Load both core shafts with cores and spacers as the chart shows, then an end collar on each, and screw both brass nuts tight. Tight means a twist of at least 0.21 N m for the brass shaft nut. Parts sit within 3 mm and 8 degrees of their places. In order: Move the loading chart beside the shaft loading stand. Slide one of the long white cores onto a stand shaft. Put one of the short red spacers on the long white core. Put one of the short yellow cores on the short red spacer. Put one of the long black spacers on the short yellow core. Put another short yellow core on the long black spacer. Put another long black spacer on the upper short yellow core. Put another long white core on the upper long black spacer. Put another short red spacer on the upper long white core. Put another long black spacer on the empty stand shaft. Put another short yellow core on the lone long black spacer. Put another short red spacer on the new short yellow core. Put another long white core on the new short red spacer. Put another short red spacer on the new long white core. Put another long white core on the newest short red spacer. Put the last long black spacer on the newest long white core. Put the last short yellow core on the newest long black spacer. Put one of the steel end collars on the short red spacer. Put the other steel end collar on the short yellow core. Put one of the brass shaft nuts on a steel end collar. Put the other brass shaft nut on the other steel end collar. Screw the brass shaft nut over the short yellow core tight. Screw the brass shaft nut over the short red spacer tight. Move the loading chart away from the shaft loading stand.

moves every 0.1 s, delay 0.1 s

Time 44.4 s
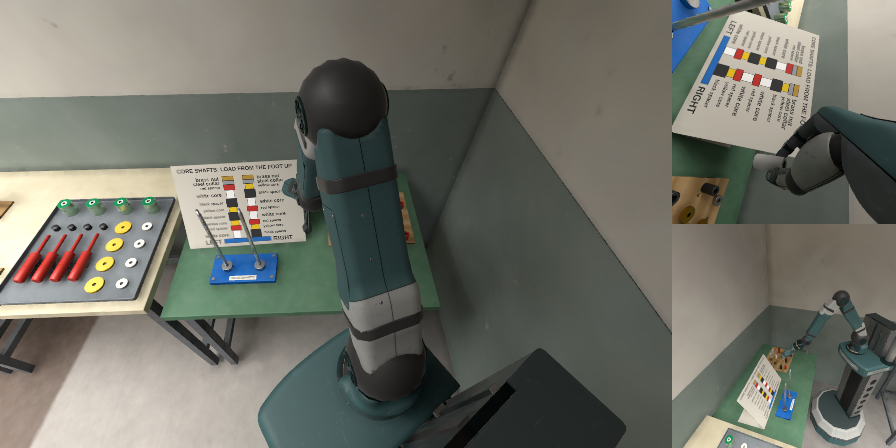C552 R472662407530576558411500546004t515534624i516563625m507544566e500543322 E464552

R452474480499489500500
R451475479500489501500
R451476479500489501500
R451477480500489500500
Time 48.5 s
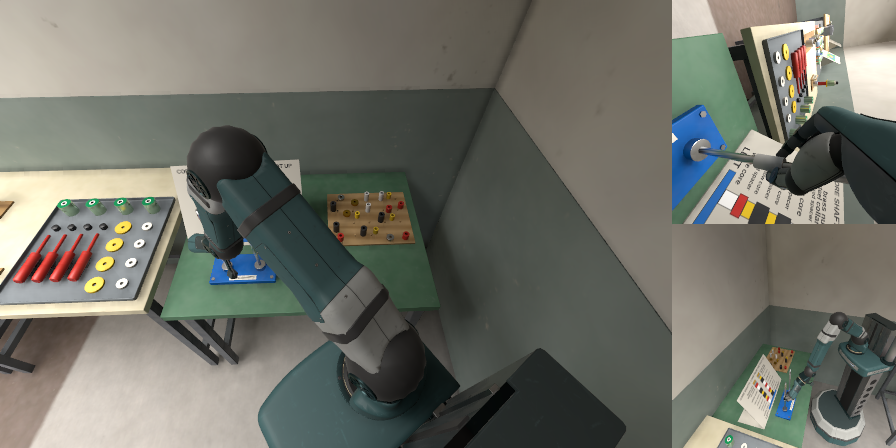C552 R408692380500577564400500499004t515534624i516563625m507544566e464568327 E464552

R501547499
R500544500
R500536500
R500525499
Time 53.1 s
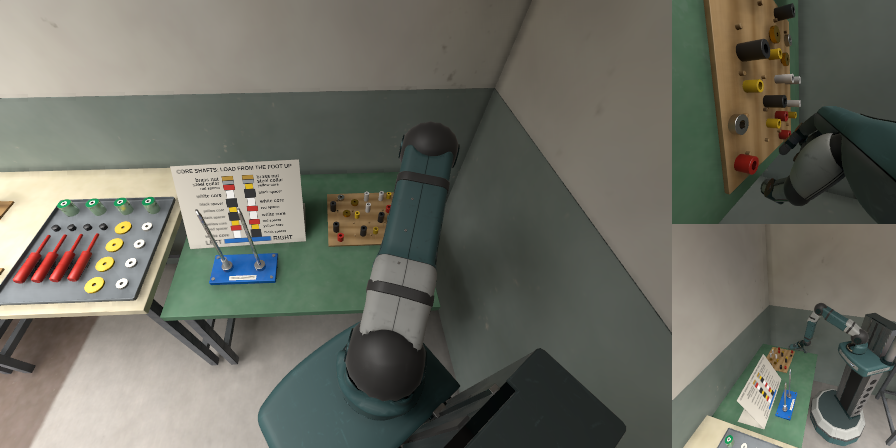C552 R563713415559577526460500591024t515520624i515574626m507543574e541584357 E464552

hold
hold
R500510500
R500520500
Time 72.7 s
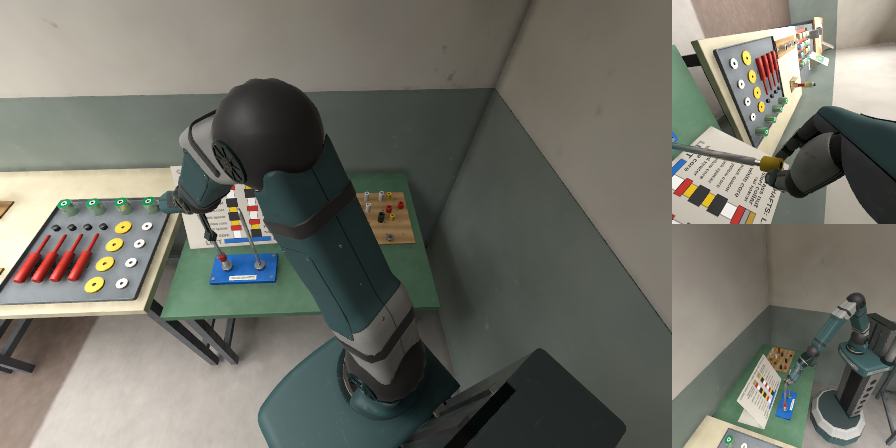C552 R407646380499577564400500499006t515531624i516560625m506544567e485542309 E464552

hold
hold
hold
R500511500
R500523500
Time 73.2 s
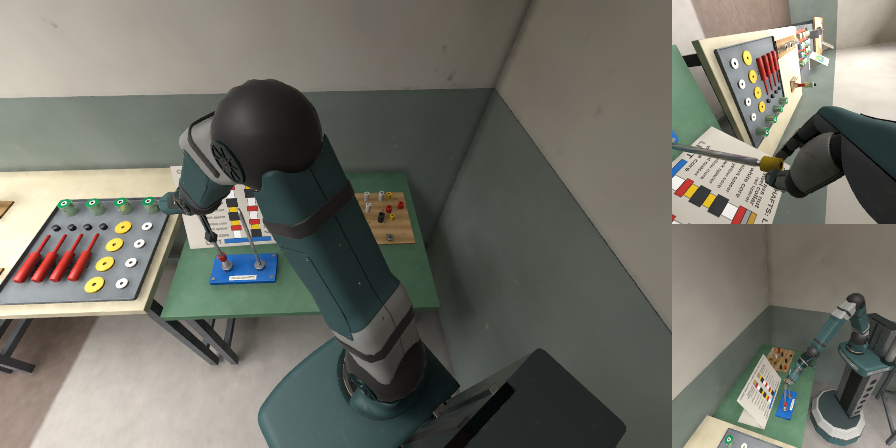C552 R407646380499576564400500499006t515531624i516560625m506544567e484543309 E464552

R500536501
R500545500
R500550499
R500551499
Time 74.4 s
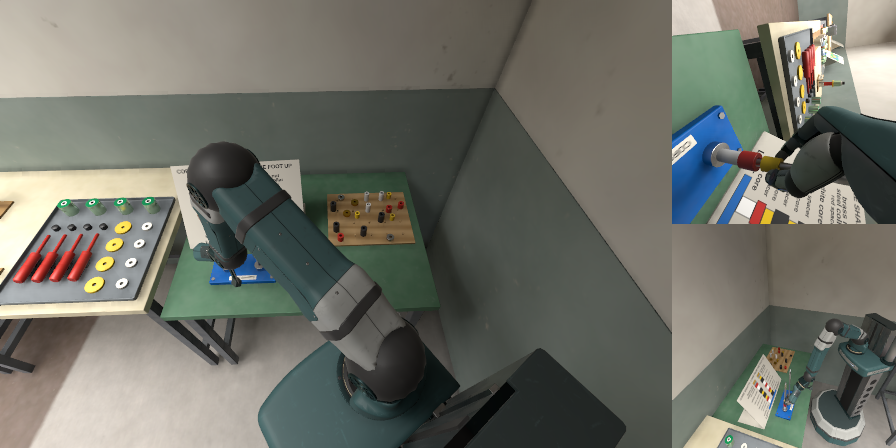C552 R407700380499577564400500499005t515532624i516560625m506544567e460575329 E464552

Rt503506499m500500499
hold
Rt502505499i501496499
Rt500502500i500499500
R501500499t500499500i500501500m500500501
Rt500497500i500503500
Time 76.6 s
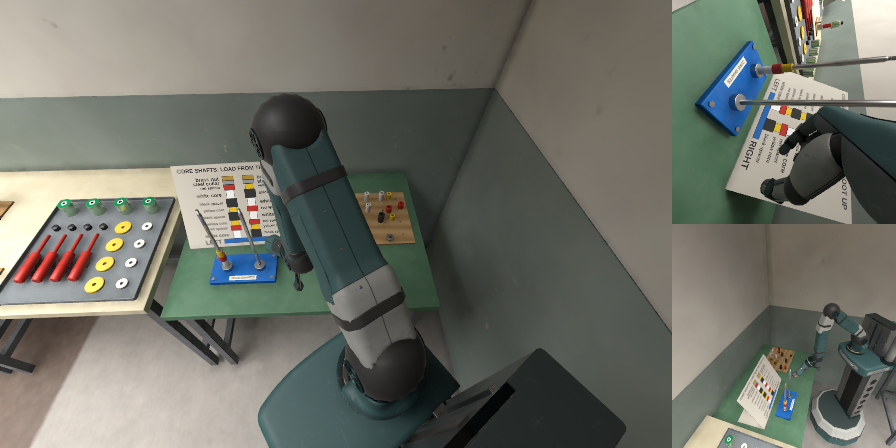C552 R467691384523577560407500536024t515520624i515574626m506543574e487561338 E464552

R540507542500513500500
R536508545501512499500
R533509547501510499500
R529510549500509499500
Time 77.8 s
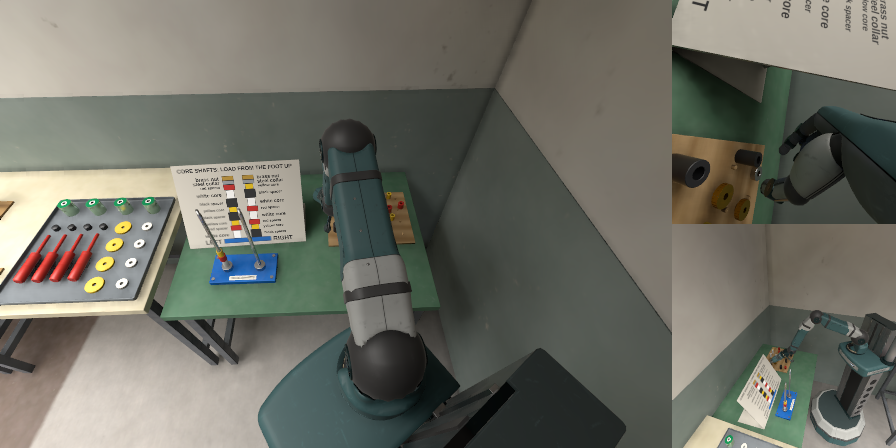C552 R496708444542577549424501565024t515520624i515574626m506543574e505587360 E464552

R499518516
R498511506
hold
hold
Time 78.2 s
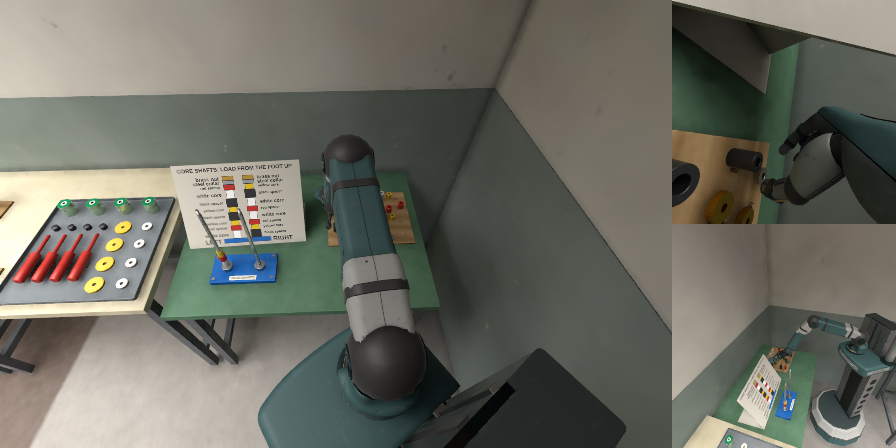C552 R496713448542577549424500565024t515520624i515574626m506543574e505594362 E464552

hold
hold
R500500500500500500500
R500500496
R501500489
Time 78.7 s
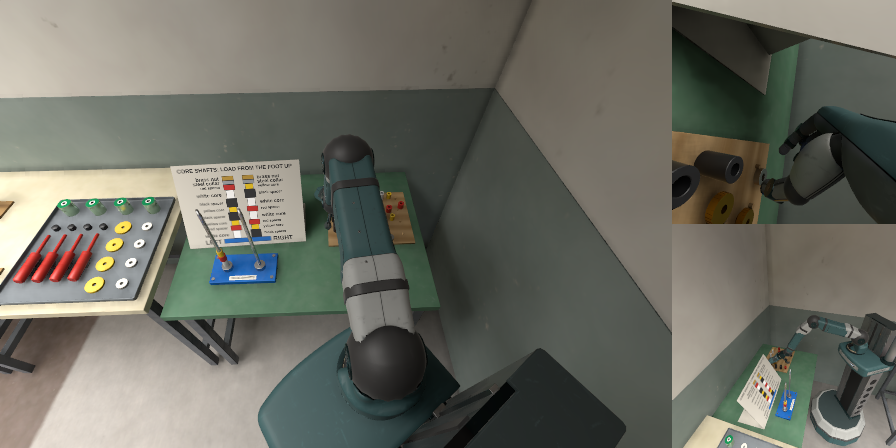C552 R496713448542577549424500565024t515520624i515574626m506543574e505593362 E464552

R503499478
R504498467
R504498461
R505498459
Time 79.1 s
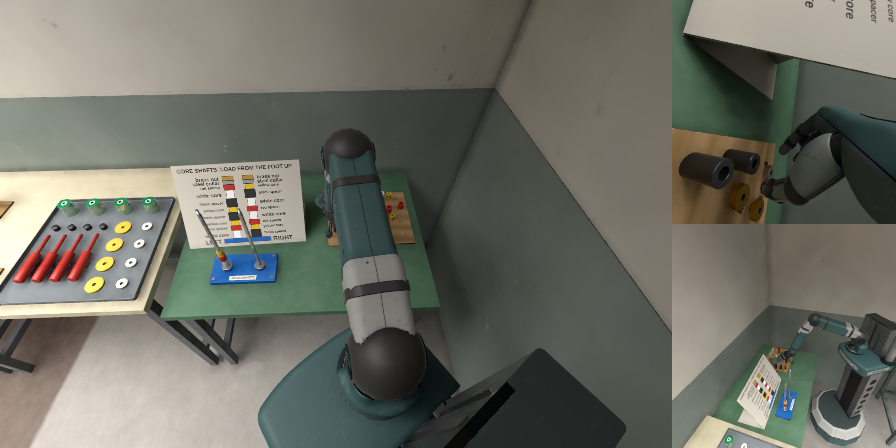C552 R497712435542577549424500565024t515520624i515574626m506543574e505588361 E464552

R505500464500500500500
R504502472
R503503483
hold
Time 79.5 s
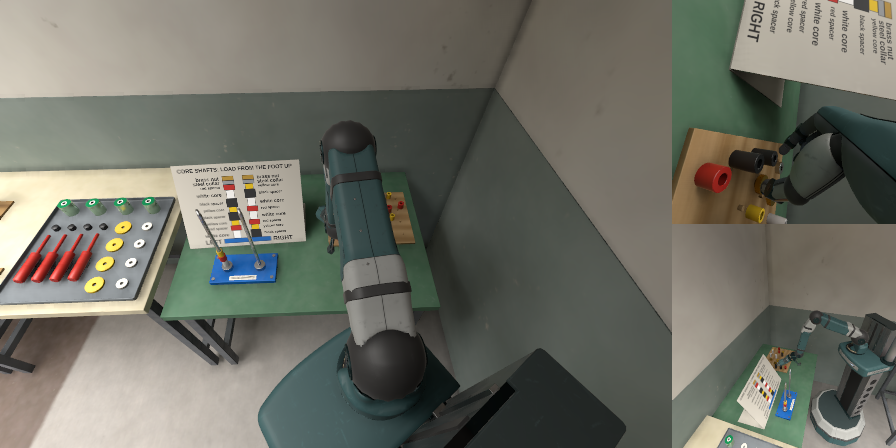C552 R499712423541576549423500564024t515520624i515574626m506543574e505584359 E464552

hold
hold
hold
R500507500
R499515500
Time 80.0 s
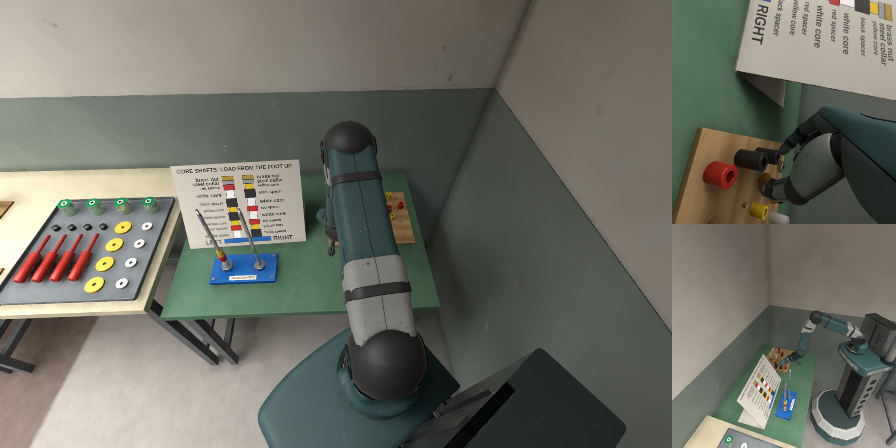C552 R499713423541577549424500564024t515520624i515574626m506543574e505585360 E464552

R499517500
R499515500
R499508500
R499503500
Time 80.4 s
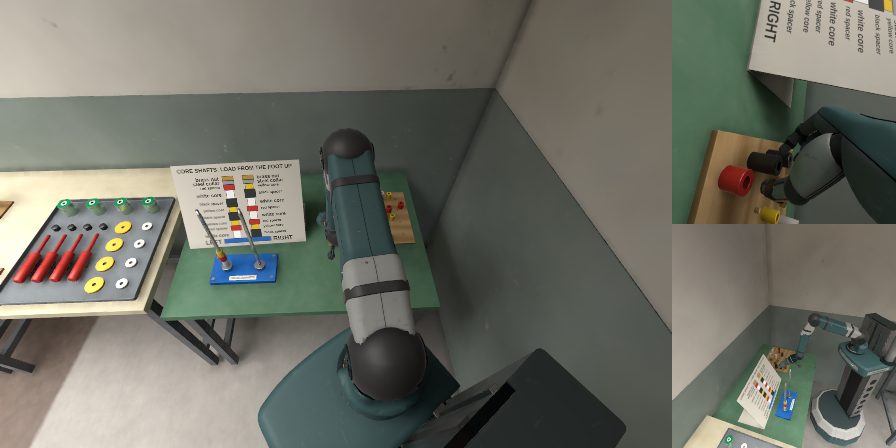C552 R499719423541577549424500564024t515520624i515574626m506543574e504591361 E464552

hold
hold
R500500500t500505500i499494500
hold
Rt500505500i500493500
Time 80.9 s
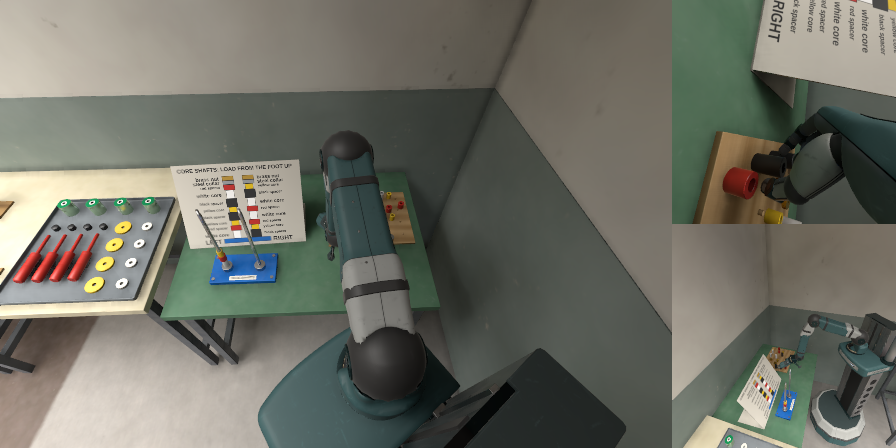C552 R499720423541577549423500564018t515523624i515570626m506543574e504591361 E464552

Rt500505500i500492500
Rt500504500i501492500
Rt500504500i501492500
Rt500501500i500497499
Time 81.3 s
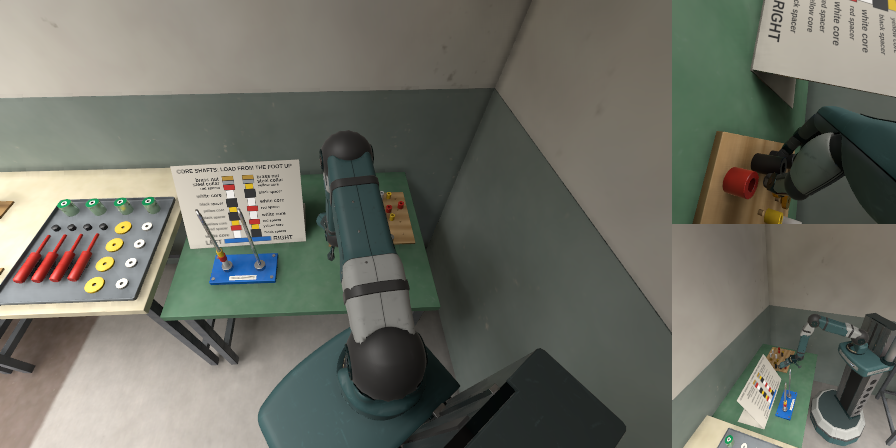C552 R499720423541577549423500564011t515527625i515563626m506543574e504591361 E464552

Rt501505499i501494498m500500499
Rt501507498i501493497m500500497
Rt501508498i501492498
R500494500m500500497
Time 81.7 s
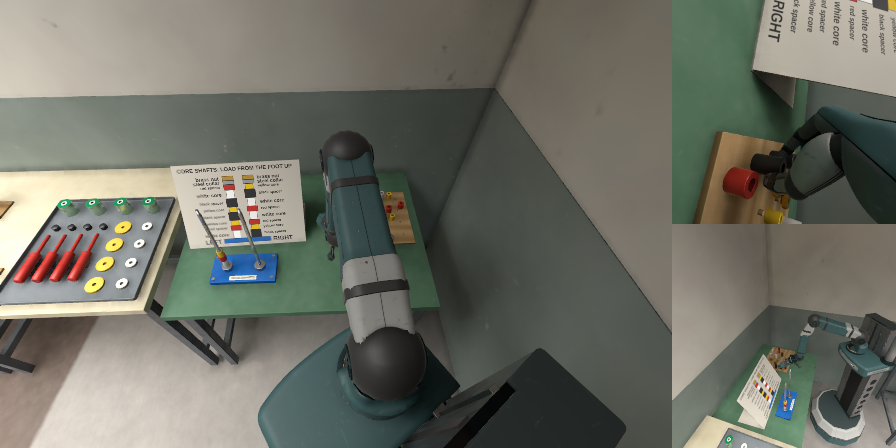C552 R499720423541577549423500564010t515527624i515561625m506544572e504591361 E464552

R499483500500499500500m500500497
R493470499500498500500m500500497
R485460498500497500500
R476456497500495500500i501493498m500500497
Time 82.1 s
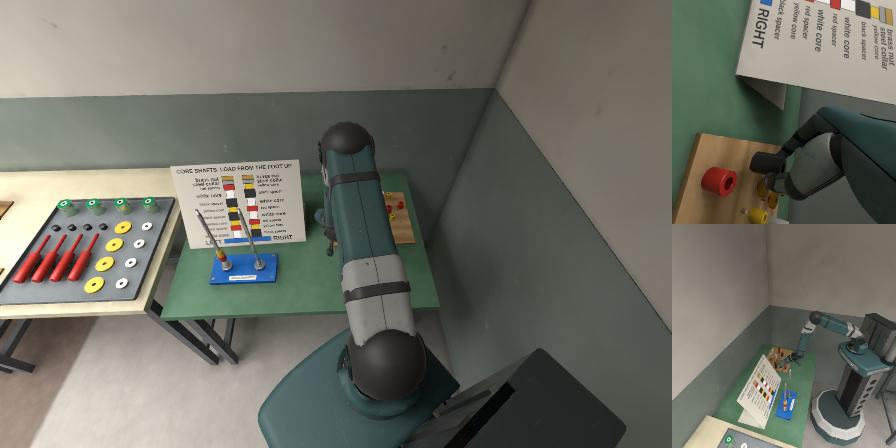C552 R495708423540576550422500562010t515528624i515561626m506544569e503581357 E464552

R469457496500494500500
R466459494500493500500
R464460492500492500500m500501498
R462461490500492500500
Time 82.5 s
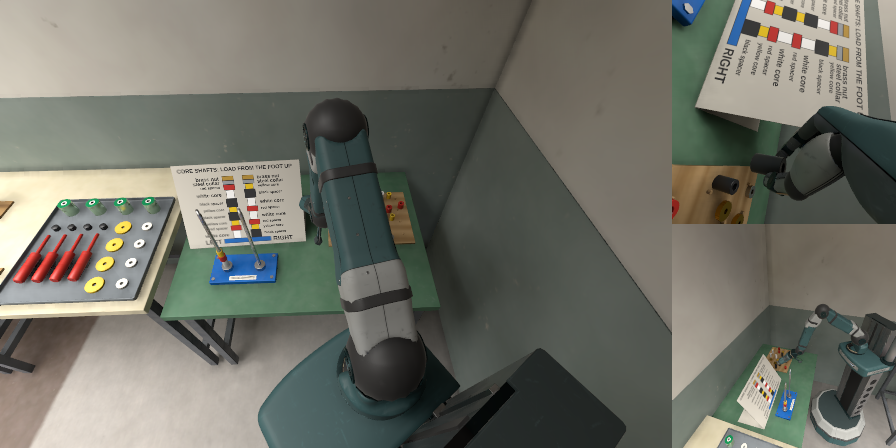C552 R482691420535576554416500554010t515528624i515561626m507544566e498566348 E464552

R460463488499492500500
R460464486499492500500
R460465484500492500500
R460465483500491500500
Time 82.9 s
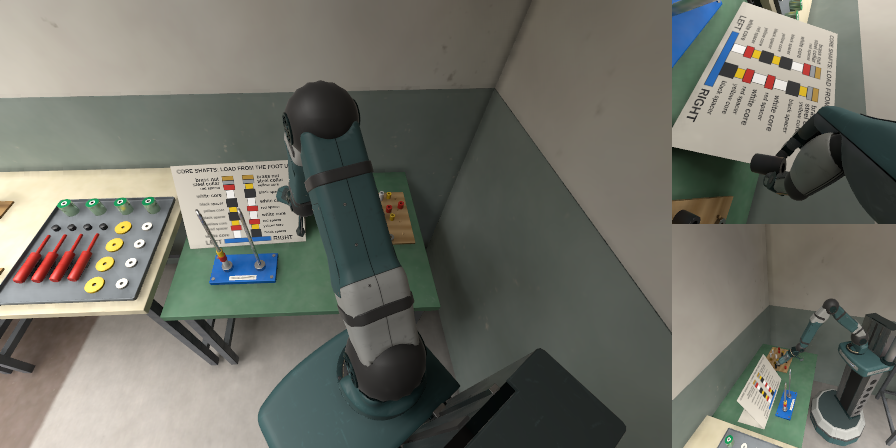C552 R465675415528576558410500544010t515528624i515561626m507545565e494555336 E464552

R460466482500491500500
R460466482500492500500
R460467481500492501500
R460468479500491500500
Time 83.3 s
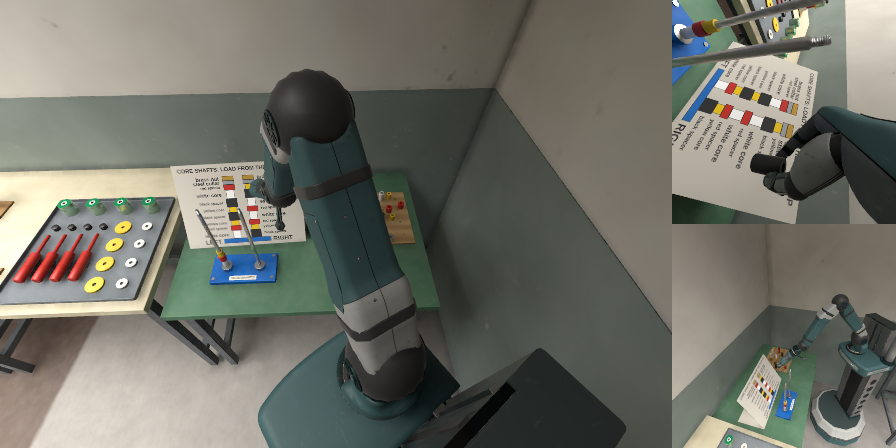C552 R449661407521576561405500532010t516528624i515561626m507545565e492547324 E464552

R459469477500491500500
R459469476500491500500
R458470475500491500500
R458472473500490500500
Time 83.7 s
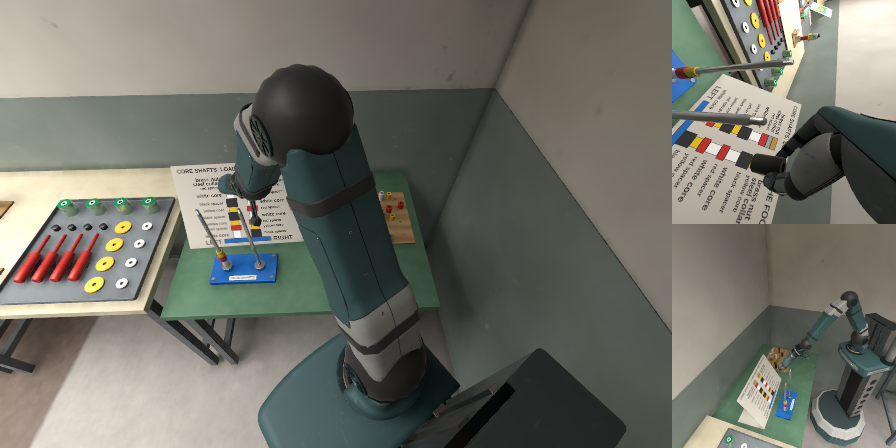C552 R432648397513576564402500519010t516528624i515561626m507545565e492541314 E464552

R459474470499490500500
R460478469499491500500
R460484470500491501500
R464493474500492501500
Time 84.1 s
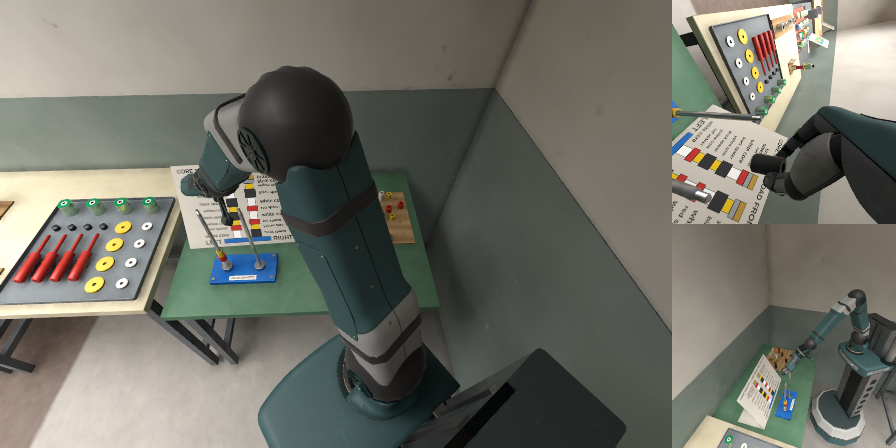C552 R415639385504576564400500505010t516528624i515561626m507545565e491539307 E464552

R472501481500494500500
R482505488500496500500
R491504494
hold
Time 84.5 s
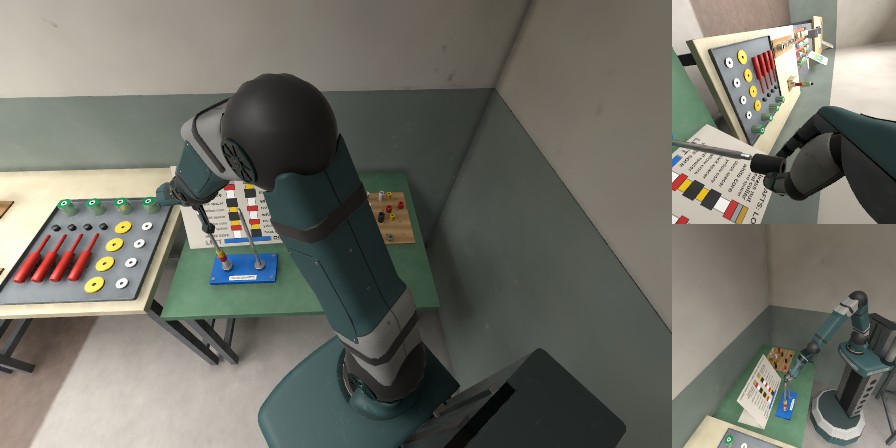C552 R407640380500576564400500499010t516528624i515561626m507545565e488540306 E464552

hold
hold
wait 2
R500501500
R499503500
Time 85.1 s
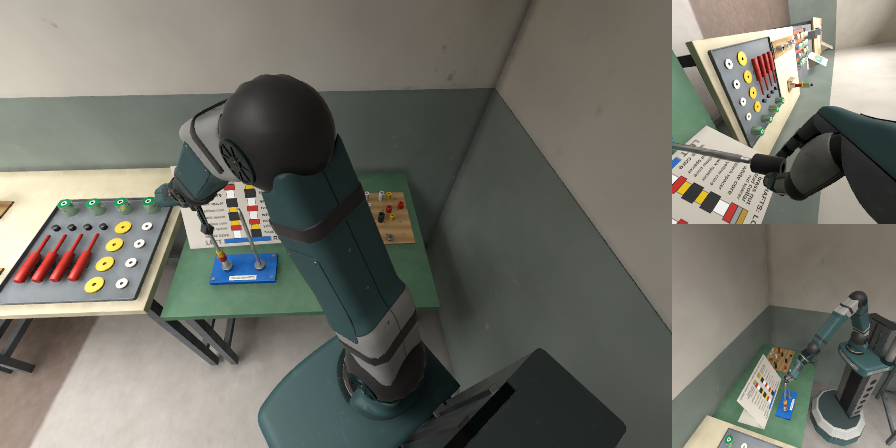C552 R407640380499576564400500499010t516528624i515561626m507545565e488540306 E464552

R499504500
R499504499500500500500
R500505499
R500505500
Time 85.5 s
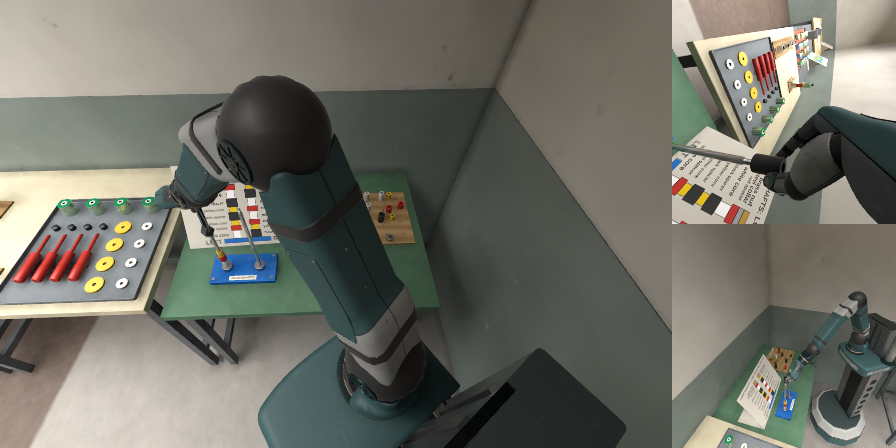C552 R407642379499577564400500499010t516528624i515561626m507545565e487540307 E464552

R500504500
R500504500
hold
hold
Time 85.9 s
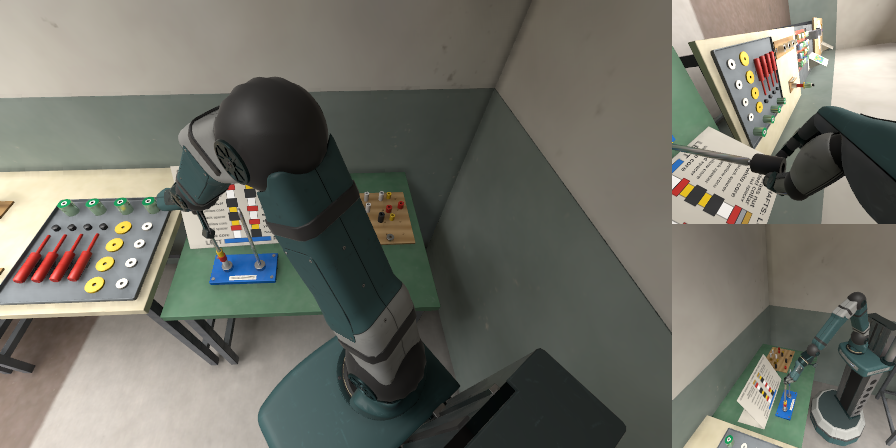C552 R407643380499577564400500499010t516528624i515561626m507545565e486541308 E464552

hold
R500509500
R500520500
R500532500
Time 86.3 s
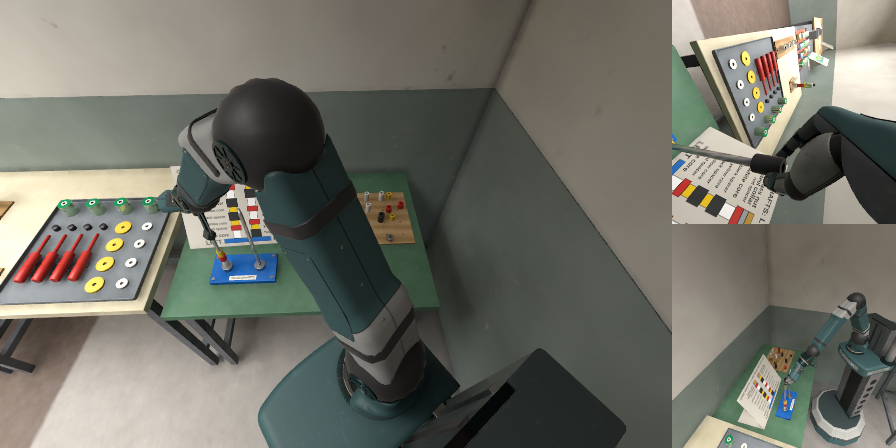C552 R406647380499577564400500499010t516528624i515561626m507545565e484542309 E464552

R500540500
R500545500
R499547500
R499547499
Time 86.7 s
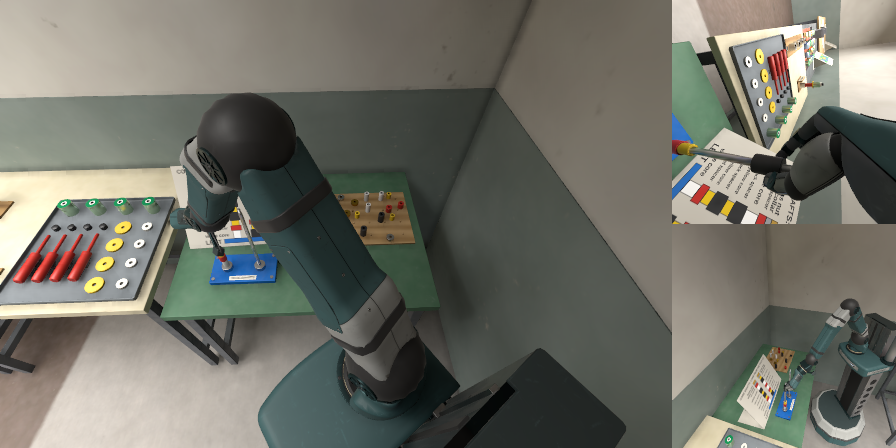C552 R406665380499577564400500499011t515527624i515561626m507545565e475551317 E464552

R500547499
R500546499
R500543499
R500534499
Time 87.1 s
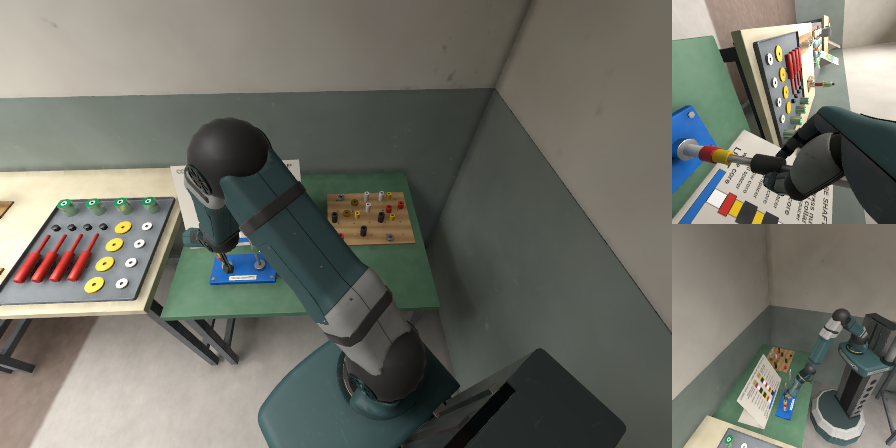C552 R407685380499577564400500499011t515527624i515561626m507545565e466563324 E464552

R500524499
R500513499
hold
hold
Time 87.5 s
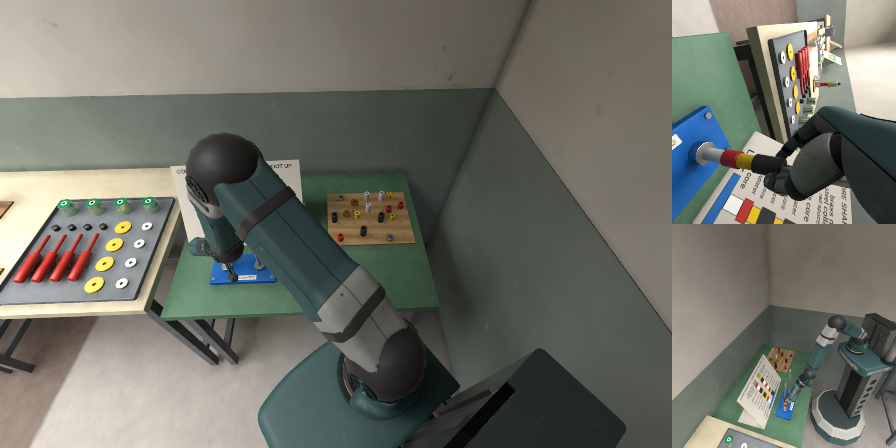C552 R406691380499576565400500499010t515528624i515561626m507545565e463568326 E464552

hold
R500500499t501505499i501495499
Rt500502500i500498500
R500500499t500499500i500501500
R501498497t500497500i499503500
R501493490500499500500t501495500i500505500
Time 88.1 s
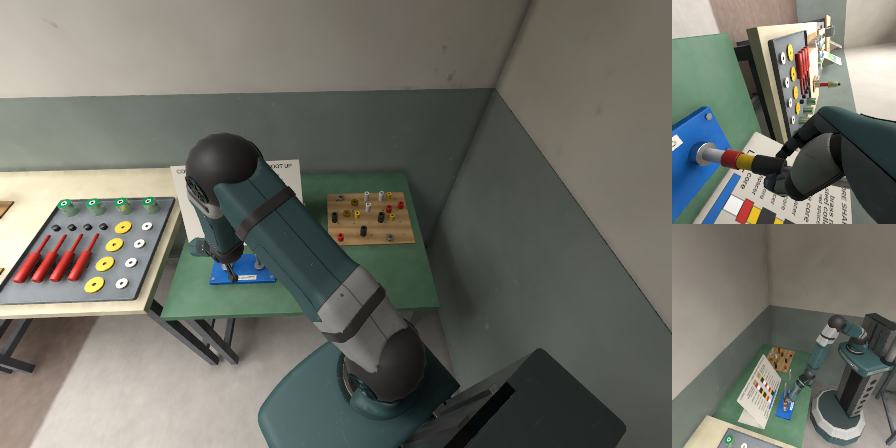C552 R407691379499577564400500499013t514526625i515563626m507545565e464567326 E464552

R504488483500498500500t501491500i500512500m500499503
R516485477t500496500i500509500m500499504
R530486476t500499500i500506499m500500503
R542491482500502500500i500501499m500500506
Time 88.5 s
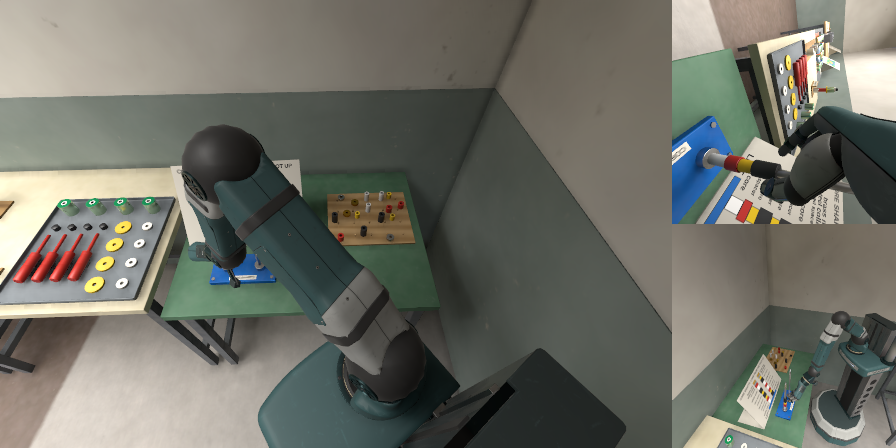C552 R413685370498577564400500497023t515520625i515573626m507544569e467560321 E464552

R551496490500505500500
R555501498500508500500
R556503504500509500500
R555504509500511499500
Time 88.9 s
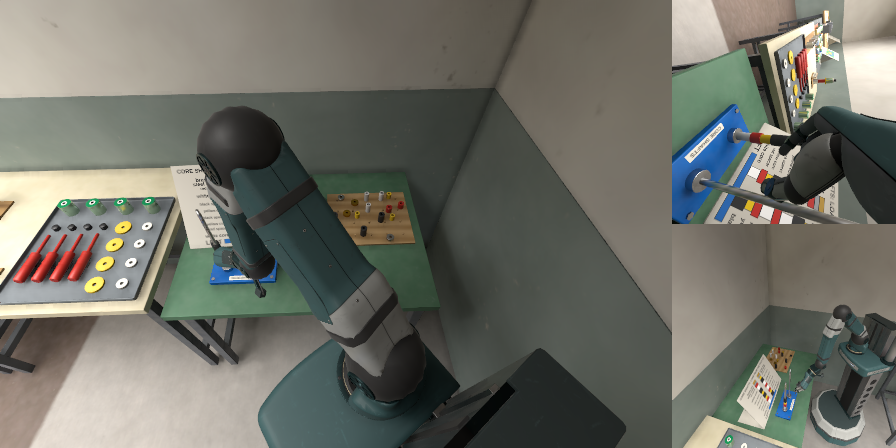C552 R435685368504576564400499507023t515521625i515573625m507544573e474556323 E464552

R555505514500512499500
R554507517500513499500m500500501
R553508519500514500500
R551508523500514500500
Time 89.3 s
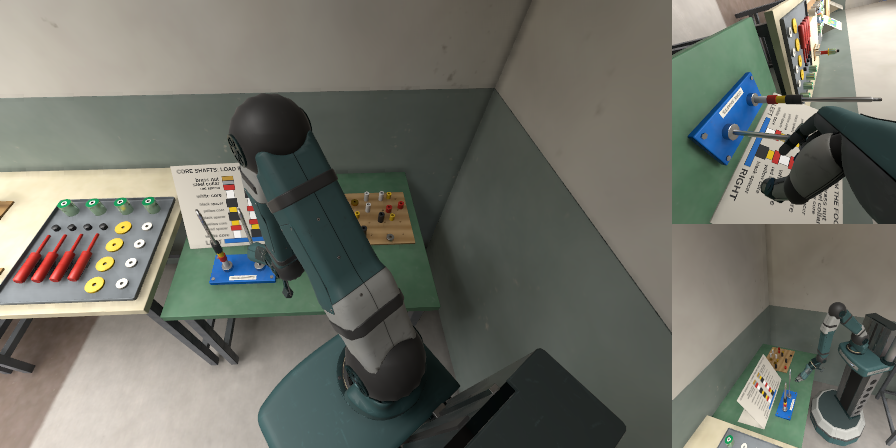C552 R457687374515577562403500524023t515521625i515573625m507544574e482557331 E464552

R551508526500514499500
R550509528500514499500
R550509530500515500500
R548509532500514500500
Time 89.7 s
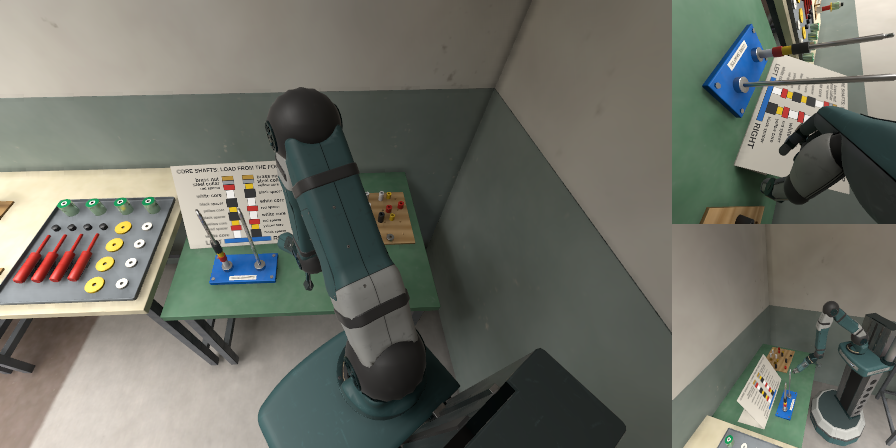C552 R478691385528577557410500544023t515521625i515573625m507544574e492560340 E464552

R547509533501513499500
R546510535501513499500
R545510537500513500500
R543510538500512500500
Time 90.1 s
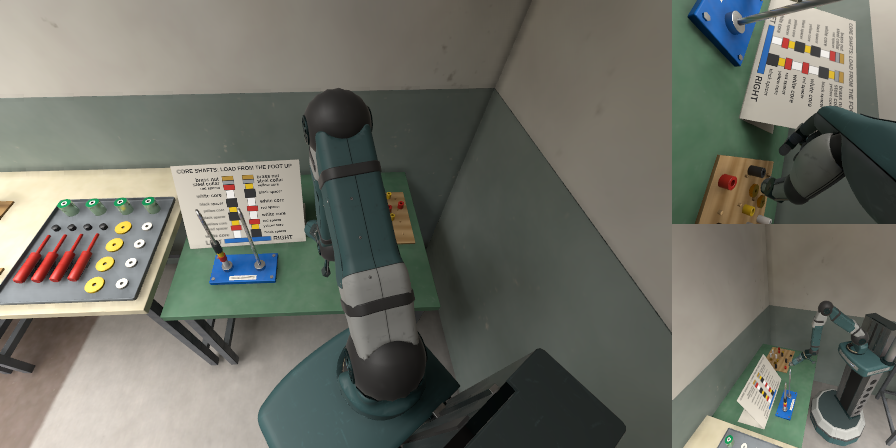C552 R496695399538577551420500560023t515521625i515573625m507544574e503565348 E464552

R542510538500511500500
R540510540500510499500
R539509541500509499500
R538509542500508500500
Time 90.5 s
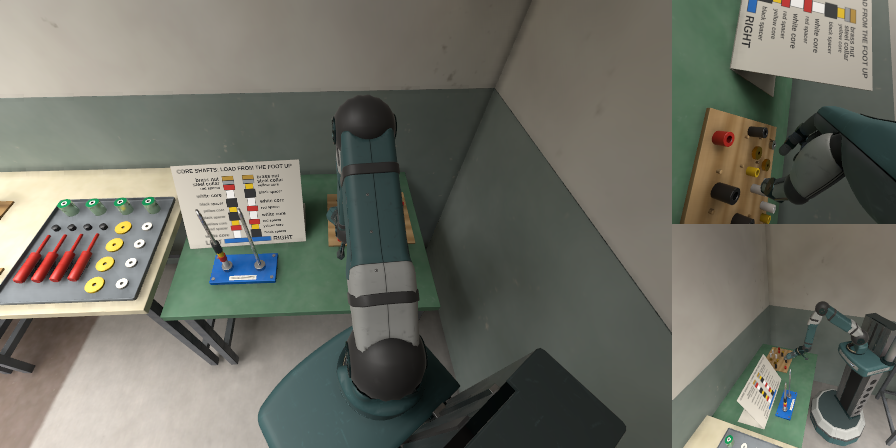C552 R513699415546577545430500571023t515521625i515573625m507544574e513571353 E464552

R537509543500508500500
R535510544501507500500
R534510544501506500500
R533510544500506500500
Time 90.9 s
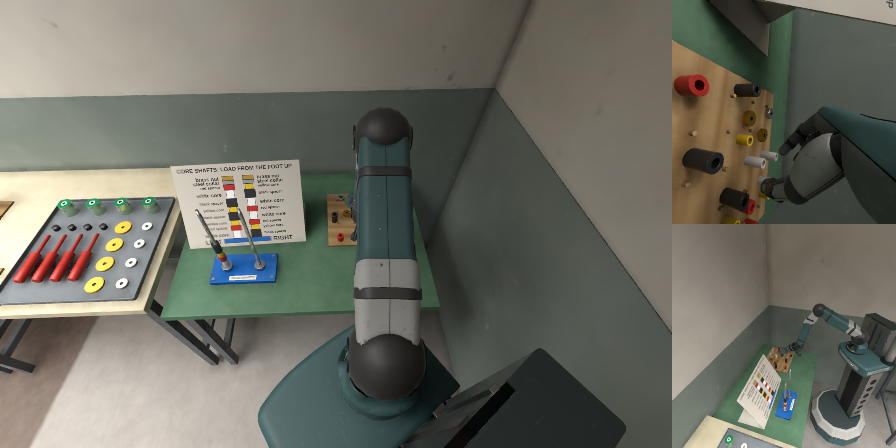C552 R528704433550577540438500578023t515521625i515573625m507544574e521579358 E464552

R533510545500505500500
R532511546500505500500
R530511546501504500500
R530511544501504500500
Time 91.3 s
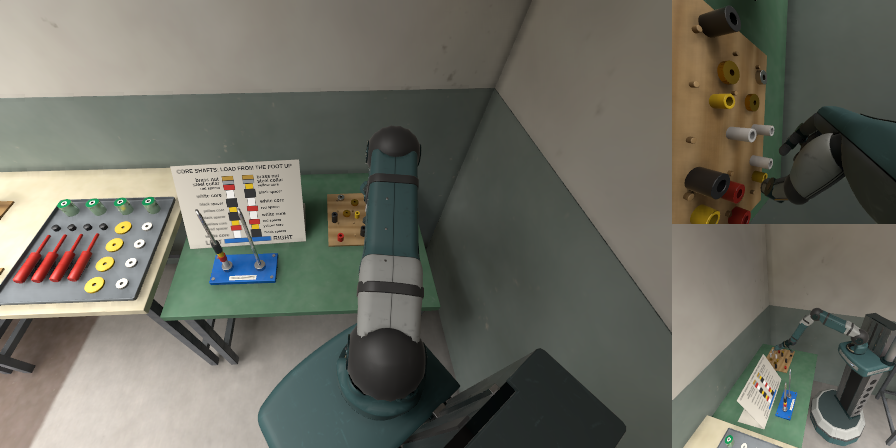C552 R541708452553577536444500583023t515521625i515573625m507544574e527592362 E464552

R529510541501504500500
R524509531500503500500
R518507520500502500500
R509504509
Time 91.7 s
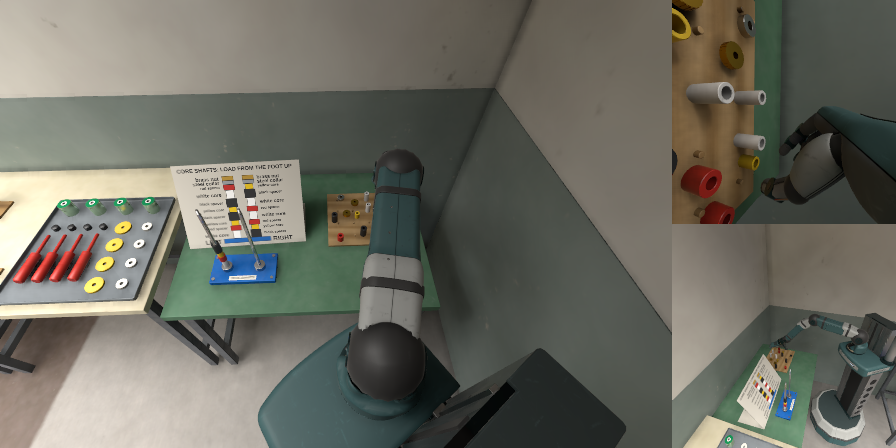C552 R552712465555577533448501585023t515521625i515573625m507544574e531605364 E464552

R502501503
hold
hold
hold
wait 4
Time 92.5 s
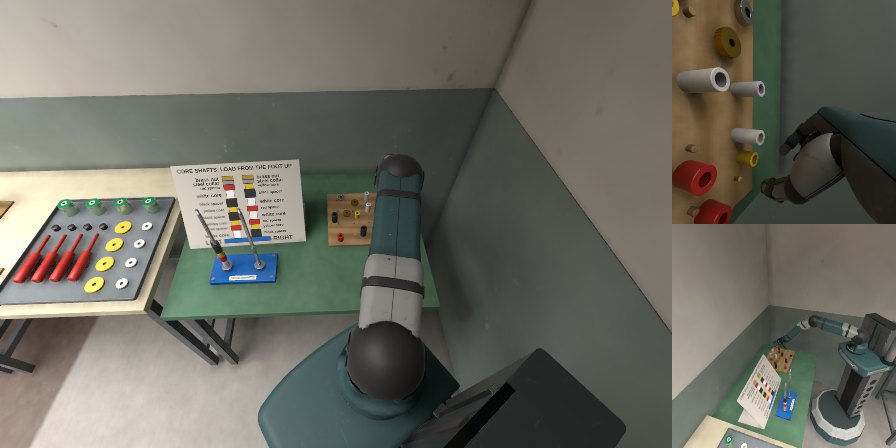C552 R553713466555577533448500585023t515521625i515573625m507544574e532607365 E464552

R499510501
R498520500
R498524499
R499520500
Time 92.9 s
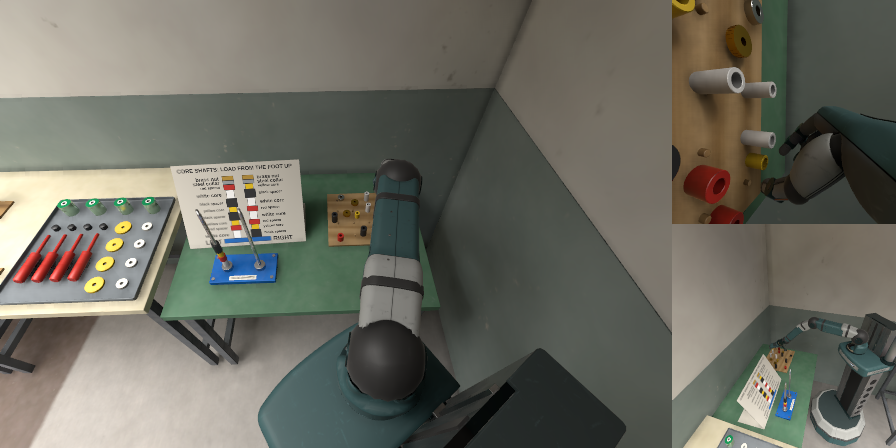C552 R552719466555577533448501585023t515521625i515573625m507544574e531612365 E464552

R499512500
R499505500
hold
hold
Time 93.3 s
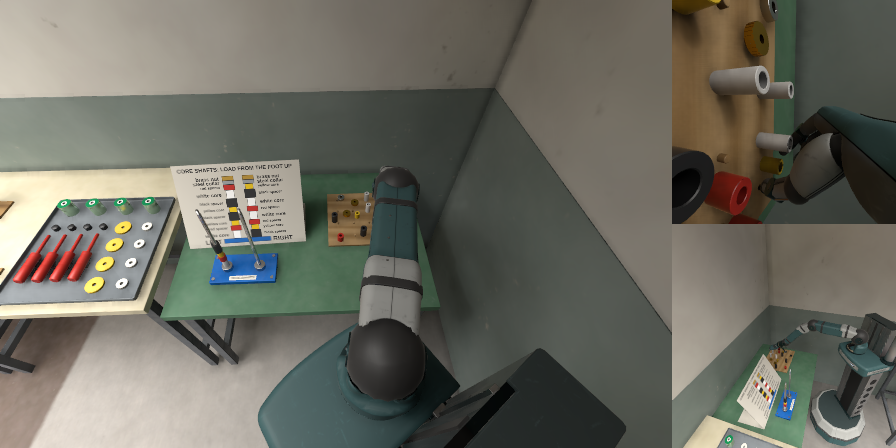C552 R552722466555577533448500585023t515521625i515573625m507544574e531616365 E464552

Rt500506500i500496500
hold
Ri500496500
Rt500505500i500496500
Rt500505500i500496500
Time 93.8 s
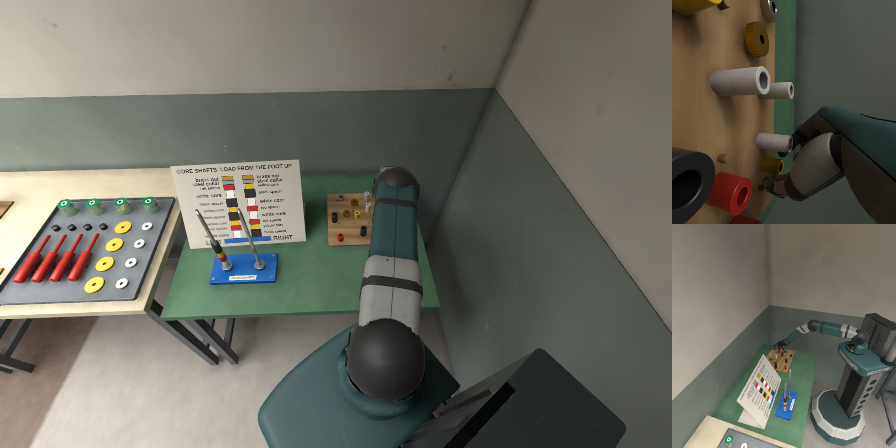C552 R552722466555577533448500585015t515526625i515569625m507544574e531616365 E464552

Rt500505500i500496500
Rt500505500i500496500
Rt500505500i500496500
Rt500505500i500496500
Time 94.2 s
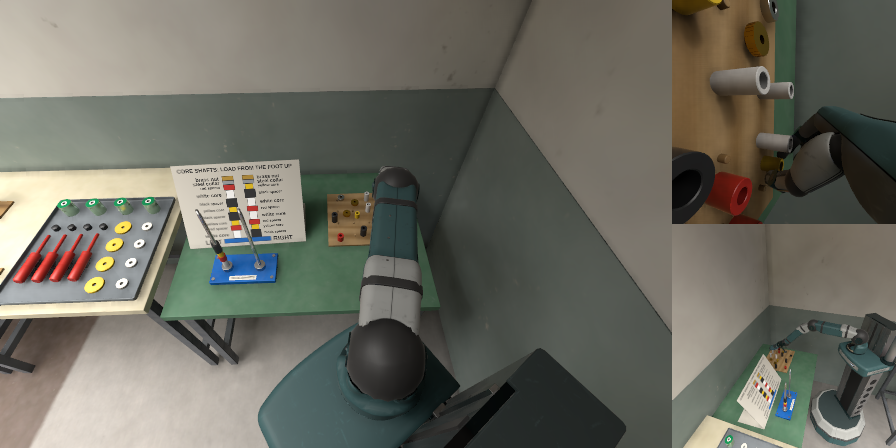C552 R552722466555577533448500585007t515532625i515564625m507544574e531616365 E464552

Rt500501500i500499500
Rt500504498i500496498m500500499
Rt501506498i501494498m500500497
R500498499t500507498i501493499
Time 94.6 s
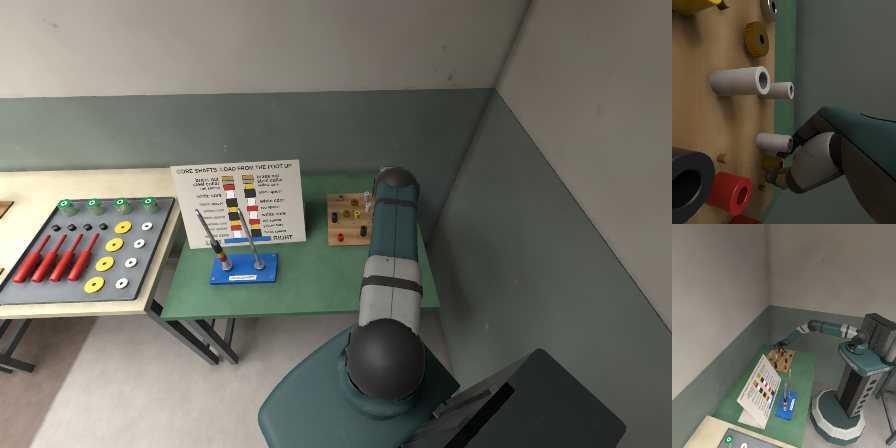C552 R552722466555577533448500585005t515534624i515563625m507544574e531616365 E464552

R499487499i501494499m500500497
R497475498m500500497
R487464492500498500500m500500497
R477460485500496500500
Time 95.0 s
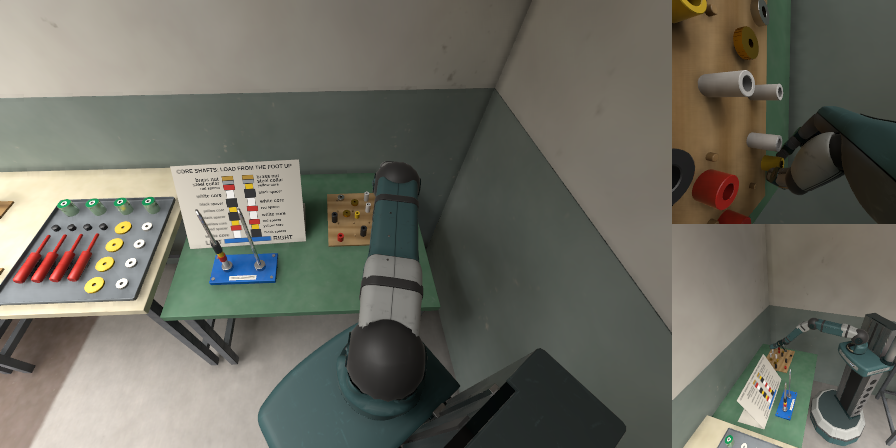C552 R551716465555577534448500585004t515534624i515563625m507544570e530605365 E464552

R467461480500495500500t501506498m500500497
R461467477500494500500
R457471475500493500500
R455474474499493500500
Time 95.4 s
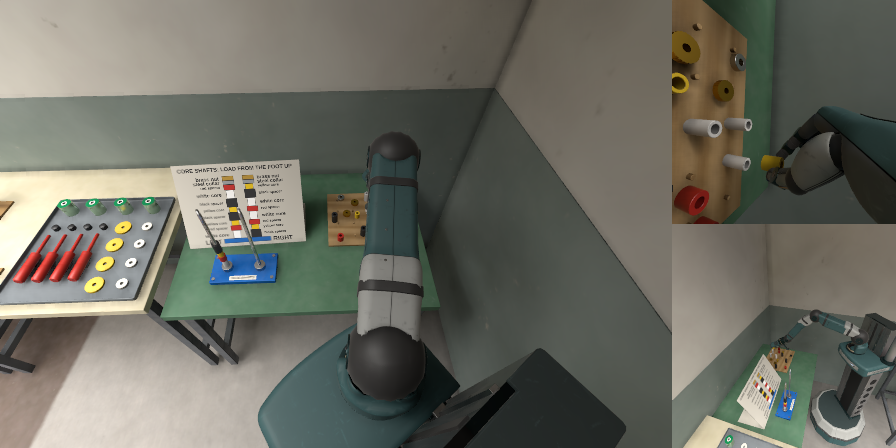C552 R536700456552576538441500581004t515534624i515563625m507544567e523586361 E464552

R454475473499493500500
R454476473499492500500
R454477473500492500500
R454478473500492500500
